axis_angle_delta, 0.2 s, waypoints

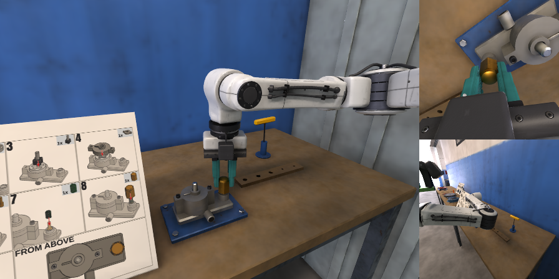R 756 198 83, 0 0 -100, 28 96 0, 26. Base. Camera 354 363 364, 88 -29 -37, -31 -95 -2

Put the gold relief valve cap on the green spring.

position: 0.0 0.0 -0.1; rotation: 0.00 0.00 -1.00 19.5; gripper: 0.0
base: 0.0 0.0 0.0
